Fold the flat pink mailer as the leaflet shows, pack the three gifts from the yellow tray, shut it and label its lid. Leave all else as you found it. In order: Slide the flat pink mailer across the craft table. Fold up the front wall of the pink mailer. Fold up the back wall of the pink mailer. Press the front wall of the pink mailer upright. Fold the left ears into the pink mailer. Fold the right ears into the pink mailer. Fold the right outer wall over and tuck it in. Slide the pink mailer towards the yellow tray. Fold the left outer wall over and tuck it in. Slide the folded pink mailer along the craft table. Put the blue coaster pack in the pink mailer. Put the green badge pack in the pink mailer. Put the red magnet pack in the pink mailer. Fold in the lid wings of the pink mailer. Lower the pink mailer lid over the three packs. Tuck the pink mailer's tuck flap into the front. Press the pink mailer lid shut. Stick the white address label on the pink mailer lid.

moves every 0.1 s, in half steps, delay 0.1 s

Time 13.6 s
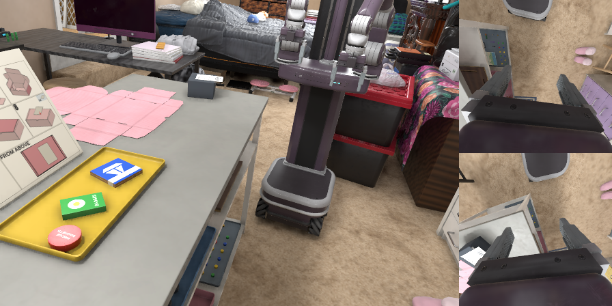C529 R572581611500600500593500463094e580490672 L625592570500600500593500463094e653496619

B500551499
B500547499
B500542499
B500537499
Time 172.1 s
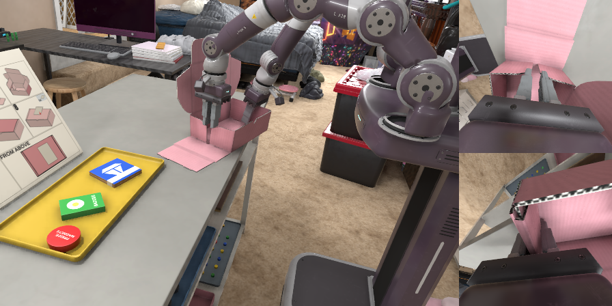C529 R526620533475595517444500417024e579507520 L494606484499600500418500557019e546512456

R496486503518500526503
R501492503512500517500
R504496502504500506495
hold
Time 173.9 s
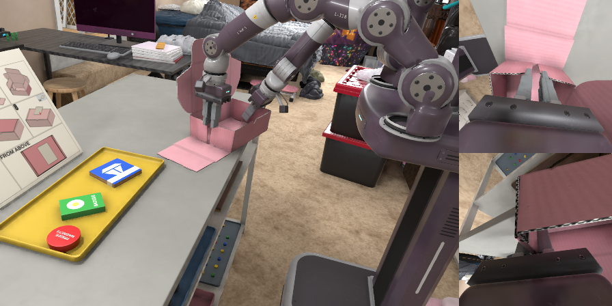C529 R525618534458586528444500417014e593515516 L494606484499600500418499557019e546512457

R503522499498500499507
hold
R501518498500500500500
hold
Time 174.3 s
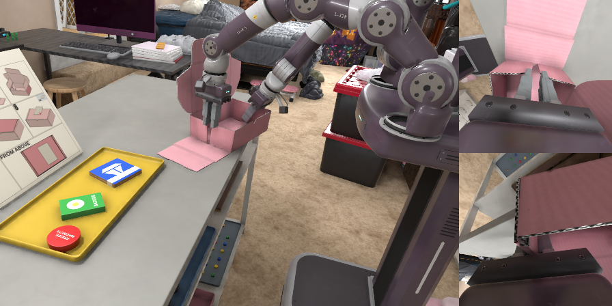C529 R525619534459587528444500417014e593516516 L494606484499600500418499557019e546512457

hold
hold
hold
hold
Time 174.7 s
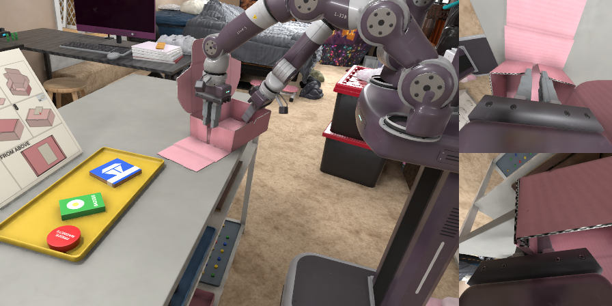C529 R525619534459587528444500417014e593516516 L494606484499600500418499557019e546512456

R500514500500500500490
hold
hold
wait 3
R500514500499500502508
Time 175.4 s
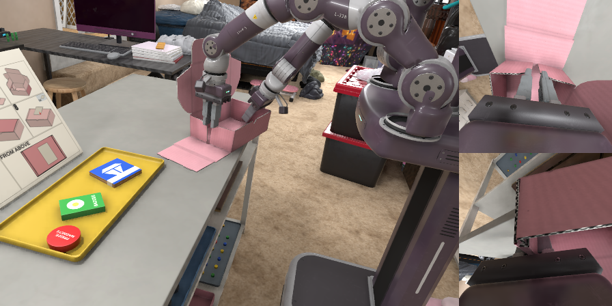C529 R525619534459587528444500417013e593516516 L494606484499600500418499557019e546512456

hold
R500516500
R500520500e494516499
Re491514500 Le497502501
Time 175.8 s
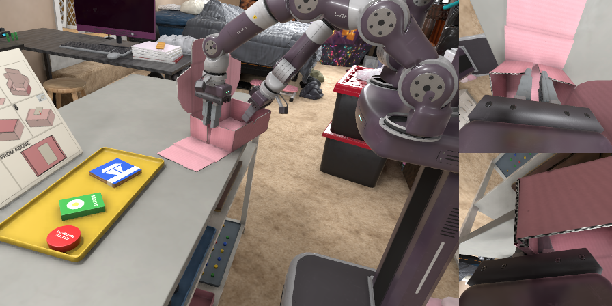C529 R525619534459587528444499417014e593516516 L494606484499600500418499557019e546512456

R501520498502500501508
hold
R500520500
hold
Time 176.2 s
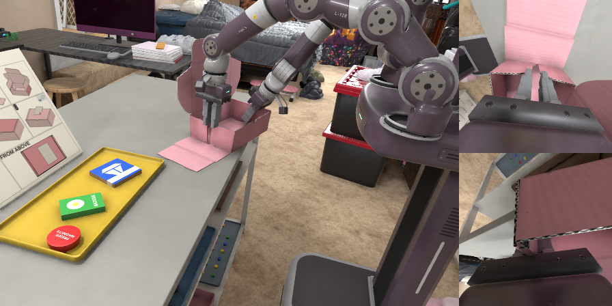C529 R525620534459587528444500417014e591515516 L494606484499600500417499557019e545512457

hold
R500518500501500503514
R500518500501500503510
hold
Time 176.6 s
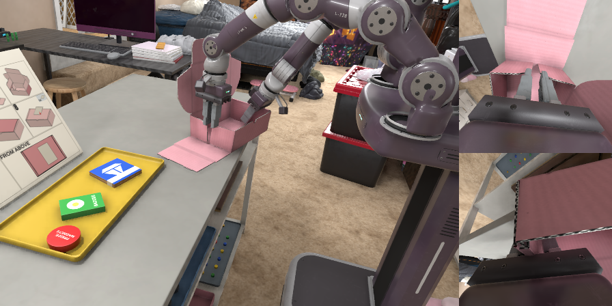C529 R525620533459587527444499417028e591515516 L494606484499600500417499557019e545512457

R499516502
R499512502505500503504
R502502501
R502494501
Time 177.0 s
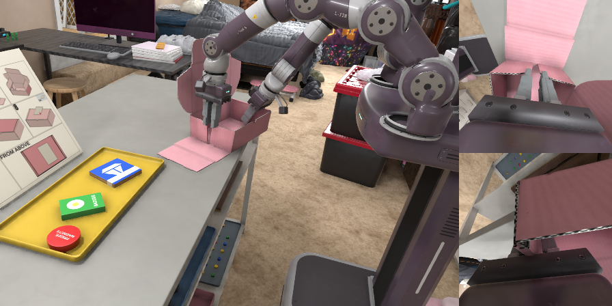C529 R525620533460588526444499417024e591515516 L494606484499600500417499556019e545512457

R500488500
R498488499
R497492501
hold
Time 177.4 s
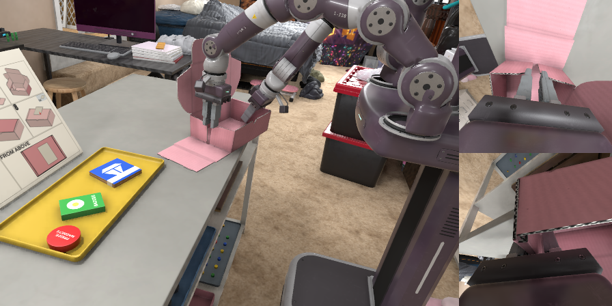C529 R525618533459587528444500417028e592514516 L494606484499600500417500556019e546512456

hold
hold
R504496497494500490503 L503492499
R505494498485500480497 L502480496501498498503
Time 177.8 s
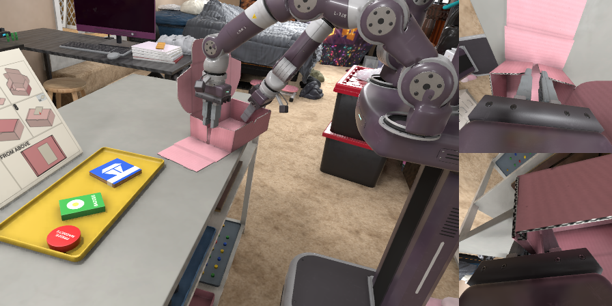C529 R525618533459587527444500417028e592514516 L494606484499600500417500556019e546512456

R505494498483500476500 L504478491504488495503
R505496498483500474500 L510484485508476493492
R507496499483500474500 L512488479509472491500
R507496499483500474497 L511488477510472489497
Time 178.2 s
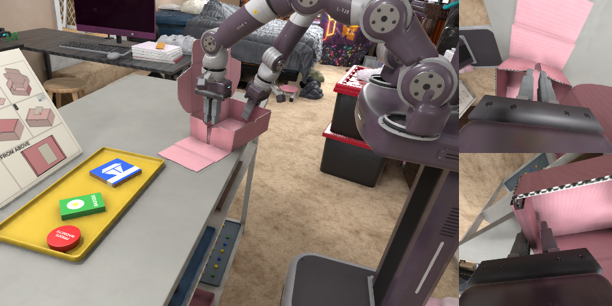C529 R526617533476596516444500417025e578503519 L495602482503600504411501546014e546508454

R508496497483500474507 L510486478511472490500
R507496494484500477478 L511488481511472492500
R504496495490500489500 L511486481509472491500
R504498497495500496500 L510486483509474491500
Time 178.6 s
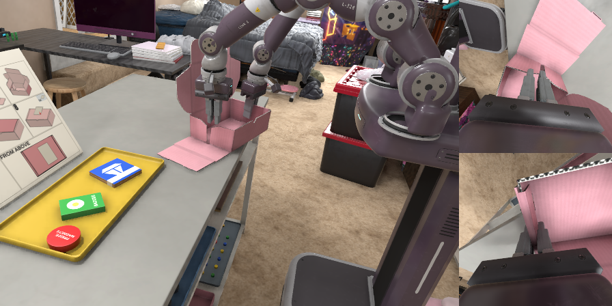C529 R526616533493600505444500417013e570501524 L497600477508599513404504526011e546505449

L505490489505484494500
L503496495502494496503
L501498498500500500500
L502500501500502500495
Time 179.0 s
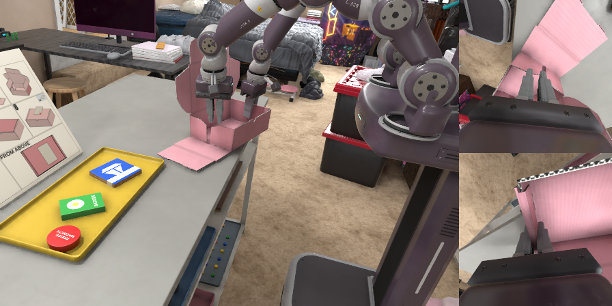C529 R527615532493600504444500417013e570501524 L497598475510598517402508516014e546503445

hold
hold
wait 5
R497500507500492500500 L509502480504486497500
R490500515500484500500 L519504460508474493503
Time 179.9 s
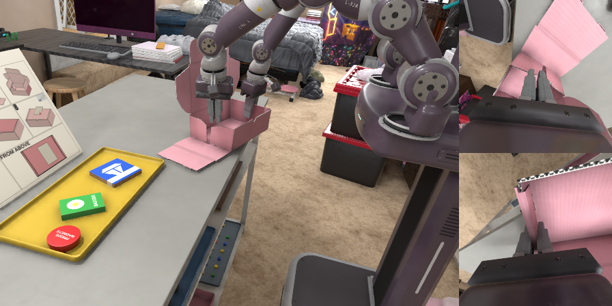C529 R527615532493600504444500417013e570501524 L497599475511598517402508517008e546504446

R488500516500480500500 L521502452511470490503
R489498515500480500500 L521502450511470490500
R486500511500478500500 L521502452510470489496
R480500508500476500500 L518502453510470489500
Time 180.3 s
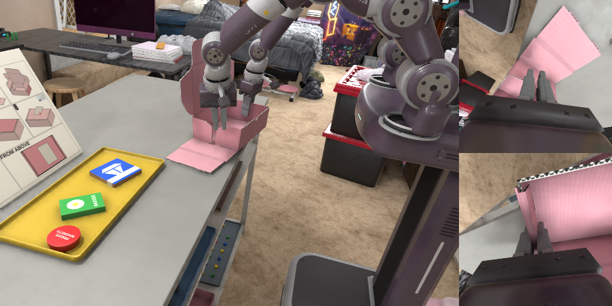C529 R524615536493600503456500410013e569502526 L501600466512595527401514496011e547500437

R477500502500476500500 L519502451509470491500
R476500495500476500500 L520500450509470491500
R474500485500474500500 L520500450510470489500
R473500478500474500500 L519502451510470489500
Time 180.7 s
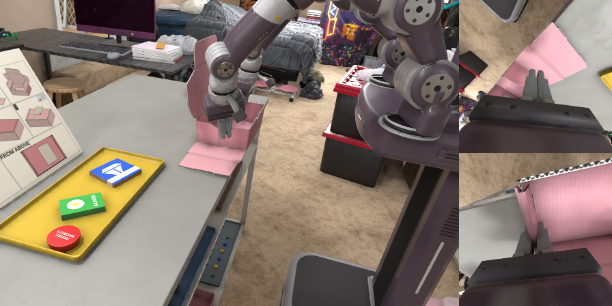C529 R519615536492600502474500404013e567505527 L505600455511592537406522474005e548498429

R471498473500476500500 L519502451510470489505
R468498465500476500500 L518500453510472489495
R467498458500476500500 L519502451510472489500
R467500453500478500500 L519504451509470491500
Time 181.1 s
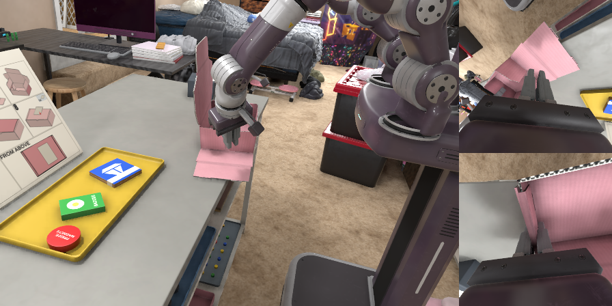C529 R512615530493600500493500400013e564508524 L509601444509588547416532456004e549498420

R469500448500480500500 L519504451509470491500
R476500449500482500500 L516502452510470489500
R486500469 L514502451510470489500
R498500490 L514504451511470492500
